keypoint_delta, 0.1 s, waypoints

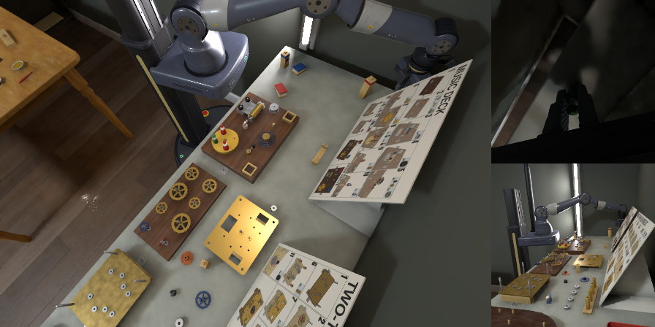R 470 697 566, 0 100 0, 25 0 -97, 14. Base. Camera 720, -7 90 42, 100 8 0

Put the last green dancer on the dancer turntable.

R499463500502501493499501505 B500500500
